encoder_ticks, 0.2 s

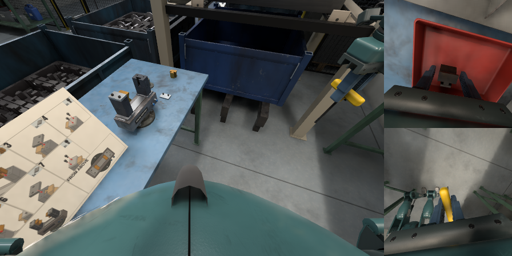R joints 101 73 -80 109 -80 108 -151, 392 -358 331, 0 0 -100, 17 -99 0, 16. L joints 87 85 -124 66 -73 56 44, 313 660 33, 0 0 -100, -93 37 0, 57. Torso joints 401. Base. Head -1 51. Camera 106 -1 564, 63 -1 -77, -1 -100 0
3202,2874,1135,3291,1141,3281,326,16,3034,3018,635,2794,1220,2687,2544,57,401,0,0,2048,2041,2625

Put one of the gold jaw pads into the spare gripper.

3202,2874,1135,3291,1141,3281,326,0,3036,3020,637,2797,1216,2690,2546,60,401,0,0,2048,2041,2624
